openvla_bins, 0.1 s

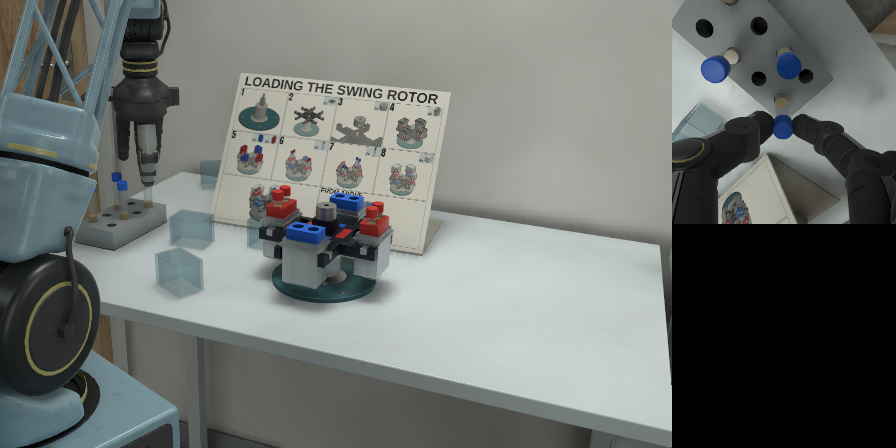R -350 -100 1366, -5 91 40, -35 -39 85, 13, tips 0 -20 176, 30 105 172, 0 16 178, -30 105 171. Base. Camera 514, 3 -93 -36

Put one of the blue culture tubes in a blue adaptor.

128 127 128 128 128 128 1 128 128 128 128 127 128 128 128 128 128 127 128 128 128 128
